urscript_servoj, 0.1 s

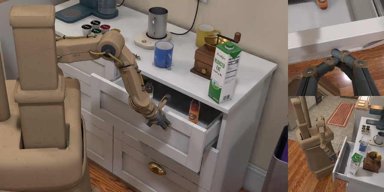R joints 107 64 97 -67 -34 125, 39 -418 731, 33 -52 -79, -81 -58 4, 0, tips 0 0 120, 10 -1 121, -10 -1 122. Torso joints 385. Camera -1171 -133 1738, 81 -13 -58, -12 -99 5
servoj([1.8752, 1.1110, 1.7011, -1.1748, -0.5874, 2.1897])
rq_move(255)
set_thumb([0.000, 0.000, 0.120])
set_index([0.010, -0.001, 0.121])
set_middle([-0.010, -0.001, 0.122])
set_torso([0.385])

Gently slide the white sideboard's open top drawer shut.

servoj([1.8058, 1.1454, 1.6280, -1.1239, -0.5801, 2.1989])
set_thumb([0.000, 0.010, 0.115])
set_index([0.010, -0.009, 0.117])
set_middle([-0.010, -0.009, 0.117])
